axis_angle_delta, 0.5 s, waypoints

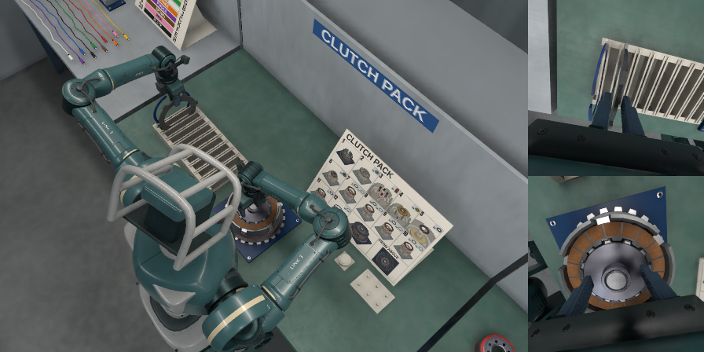R 300 112 956, 0 0 -100, 100 7 0, 76. L 292 580 1019, -1 -1 -100, 7 -100 1, 18. Base. Camera -36 -442 2328, 27 40 -88, 82 -58 -1

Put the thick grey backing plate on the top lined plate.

right position: 0.0 0.0 0.8; gripper: 7.2
left position: 0.0 0.0 0.7; rotation: 0.08 -0.97 0.23 0.1; gripper: 0.0
base: 0.0 0.0 0.0
